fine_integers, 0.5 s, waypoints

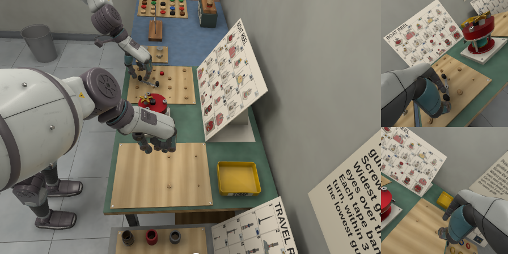R 623 -235 168, 0 0 -100, 100 -1 0, 11, tips 22 36 153, 23 80 155, 9 55 92. L 541 234 29, 0 0 -100, -97 23 0, 15, tips 21 -33 153, 23 -83 155, 9 -55 93. Base. Camera 643 -603 728, 11 62 -78, 99 -7 8
62294,-23482,16831,22259,22124,41,1129,2160,3568,15291,2312,7995,15483,887,5479,9245,54133,23355,2859,19450,-24617,-29,1486,2141,-3342,15287,2298,-8261,15466,885,-5475,9300,0,0,0

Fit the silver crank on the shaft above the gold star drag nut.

62295,-23472,16820,22261,22125,42,1139,2092,3535,15295,2302,7981,15482,884,5535,9200,54116,23264,2830,19455,-24624,-16,868,2140,-3742,15287,2298,-7861,15466,883,-5469,9333,-1,-2,0
